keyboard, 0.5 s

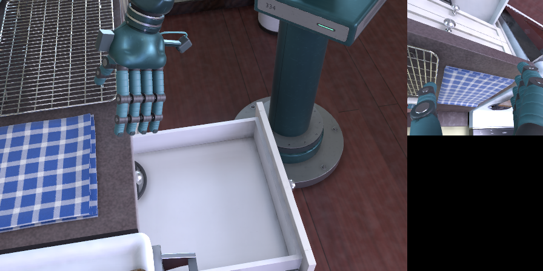R -169 582 562, -38 88 -28, 55 -2 -83, 126, tips 0 -76 145, 35 74 147, 12 74 147, -12 74 147, -35 74 147. Camera 1102, -3 77 63, 100 3 0

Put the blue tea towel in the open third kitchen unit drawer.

> a68 r18 s18 k3 e4 j3
